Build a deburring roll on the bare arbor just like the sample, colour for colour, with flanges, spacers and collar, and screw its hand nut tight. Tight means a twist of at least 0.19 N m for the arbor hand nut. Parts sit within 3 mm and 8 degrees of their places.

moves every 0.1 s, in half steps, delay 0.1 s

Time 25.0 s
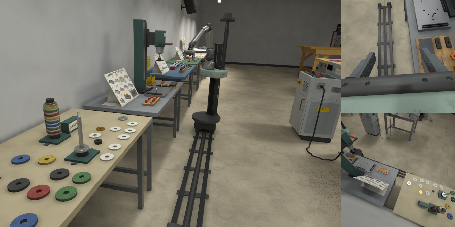C519 R553578963484567428402499522093e618485999

hold
hold
hold
hold
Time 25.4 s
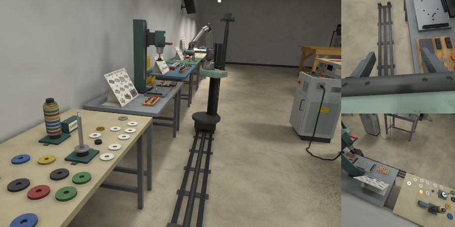C519 R552578962484567428402500522093e618485999

R500504500
R500512500e500512500
R500522500e502526501
R500532500e502536501
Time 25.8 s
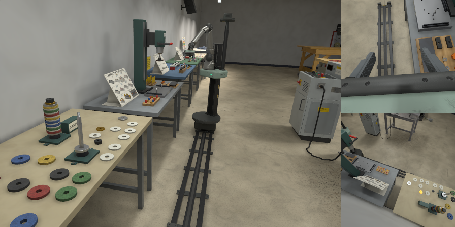C519 R552580962484567428402500522093e617486999

R500542500e498540499
R500552500e493542495
R500550500e495542496
R500542500e498540499
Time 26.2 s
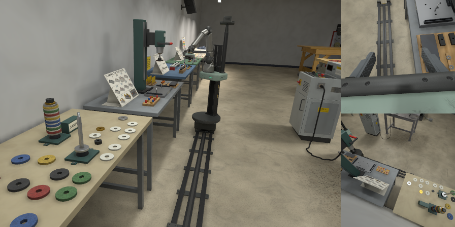C519 R552590962484567428402500522093e617494999

R500536500e502538501
R500538500e502538501
R501540498e500540500
R500542500e500540500
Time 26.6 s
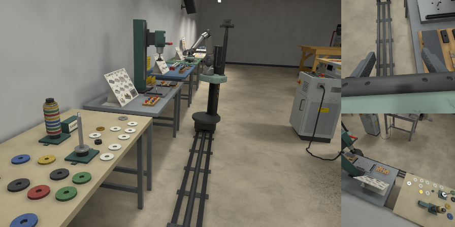C519 R553599962484567428402499522093e617503999

R500538500e502540501
R500538500e502540501
R500538500e499540502
R500540500e499540502
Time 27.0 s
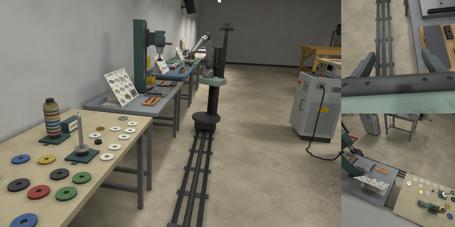C519 R552608962484567428402500522093e617512999

R499540502e500540500
R500540500e501540498
R500540500e500540500
R500540500e500540500
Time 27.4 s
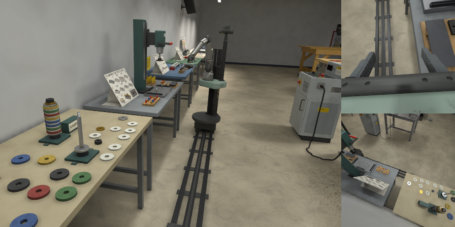C519 R552617962484567428402500522093e617521999

R500536500e502540501
R501526498e507538505
R500516500e507526505
hold
